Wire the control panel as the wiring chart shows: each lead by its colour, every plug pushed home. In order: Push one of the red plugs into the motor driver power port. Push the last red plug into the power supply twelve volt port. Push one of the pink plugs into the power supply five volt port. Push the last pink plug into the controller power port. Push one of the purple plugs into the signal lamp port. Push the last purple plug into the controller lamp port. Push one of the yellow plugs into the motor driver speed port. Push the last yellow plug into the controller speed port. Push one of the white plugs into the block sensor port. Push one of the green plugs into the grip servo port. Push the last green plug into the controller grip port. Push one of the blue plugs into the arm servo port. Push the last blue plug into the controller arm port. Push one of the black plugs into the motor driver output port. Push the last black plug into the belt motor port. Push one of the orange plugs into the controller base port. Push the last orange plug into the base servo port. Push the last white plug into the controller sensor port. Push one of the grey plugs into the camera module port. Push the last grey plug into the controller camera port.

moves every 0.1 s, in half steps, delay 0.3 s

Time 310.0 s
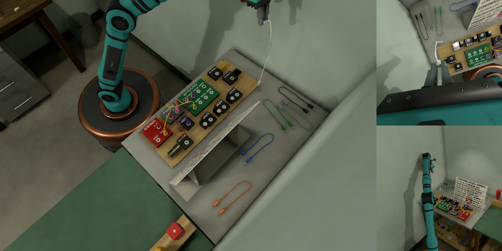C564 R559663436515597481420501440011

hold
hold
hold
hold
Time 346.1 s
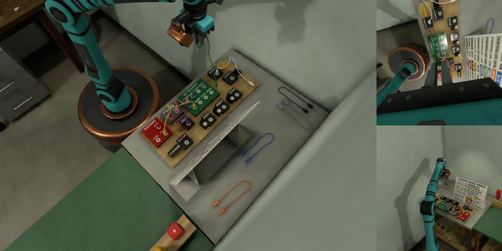C564 R499662412503600503570500429011

hold
hold
hold
hold
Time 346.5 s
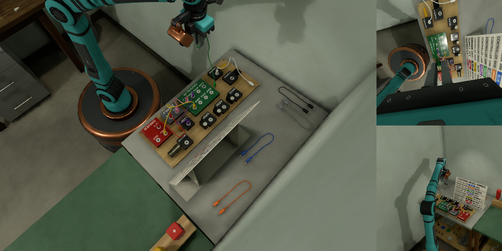C564 R499662412503600503570500429011

hold
hold
hold
hold
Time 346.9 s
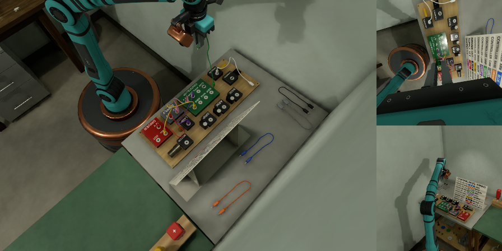C564 R499662412503600503570500429011

hold
hold
hold
hold
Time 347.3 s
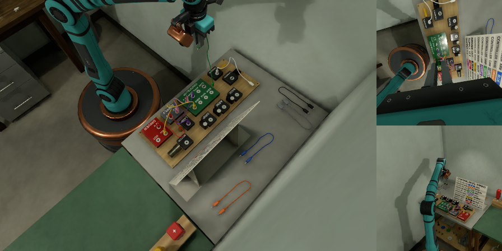C564 R499662412503600503570500429011

hold
hold
hold
hold
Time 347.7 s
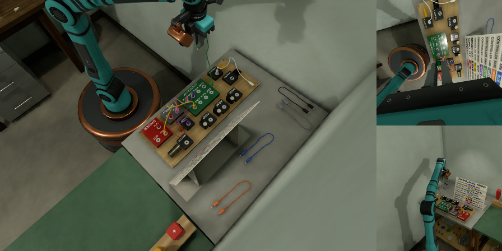C564 R499662412503600503570500429011

hold
hold
hold
hold
